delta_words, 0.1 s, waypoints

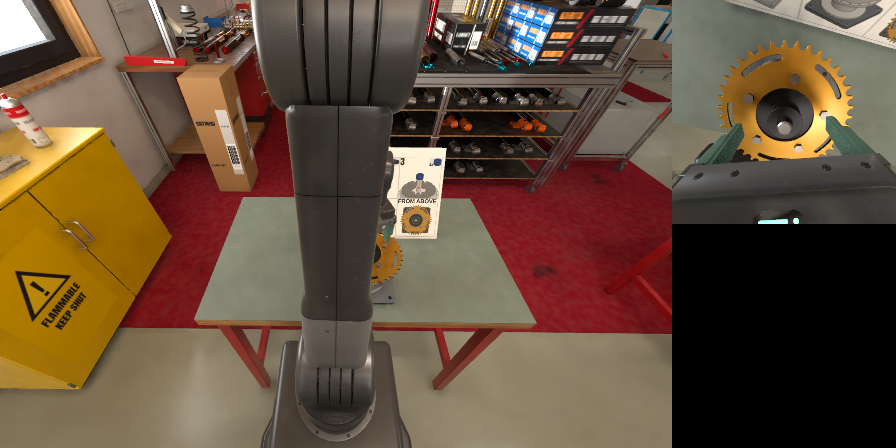R 78 530 461, -1 100 0, 95 1 30, 110. Base. Head 0 45. Camera 693, 0 71 71, 100 0 0

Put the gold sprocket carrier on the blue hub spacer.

R up 52 near 4 tipright 1 B500500500 E497499
